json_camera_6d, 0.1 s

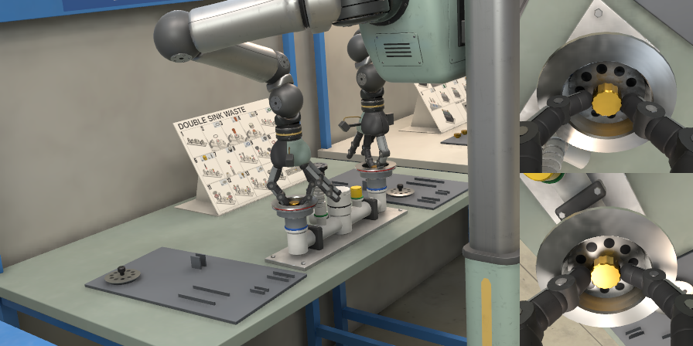R 307 -22 1955, 9 96 25, -37 -20 91, 22, tips 0 -21 145, 23 101 130, 0 19 147, -23 102 129. L 79 63 1702, 9 96 25, -99 5 15, 22, tips 0 21 145, 23 -98 133, 0 -19 147, -23 -99 132. Base. Camera 641, -9 -96 -25
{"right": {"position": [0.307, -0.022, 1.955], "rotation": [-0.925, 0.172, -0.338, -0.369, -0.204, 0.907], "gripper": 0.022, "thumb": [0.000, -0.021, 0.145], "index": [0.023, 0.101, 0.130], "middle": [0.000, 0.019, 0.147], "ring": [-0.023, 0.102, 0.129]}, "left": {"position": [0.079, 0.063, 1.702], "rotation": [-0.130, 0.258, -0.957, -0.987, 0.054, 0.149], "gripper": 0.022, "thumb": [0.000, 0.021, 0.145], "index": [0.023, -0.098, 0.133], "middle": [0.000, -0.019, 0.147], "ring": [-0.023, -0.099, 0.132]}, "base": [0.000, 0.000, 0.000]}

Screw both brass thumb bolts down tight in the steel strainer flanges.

{"right": {"position": [0.307, -0.022, 1.955], "rotation": [-0.935, 0.167, -0.314, -0.344, -0.208, 0.916], "gripper": 0.005, "thumb": [0.000, -0.011, 0.141], "index": [0.023, 0.098, 0.132], "middle": [0.000, 0.002, 0.140], "ring": [-0.023, 0.097, 0.134]}, "left": {"position": [0.079, 0.063, 1.702], "rotation": [-0.164, 0.266, -0.950, -0.983, 0.042, 0.181], "gripper": 0.006, "thumb": [0.000, 0.014, 0.142], "index": [0.023, -0.100, 0.131], "middle": [0.000, -0.007, 0.142], "ring": [-0.023, -0.100, 0.131]}, "base": [0.000, 0.000, 0.000]}
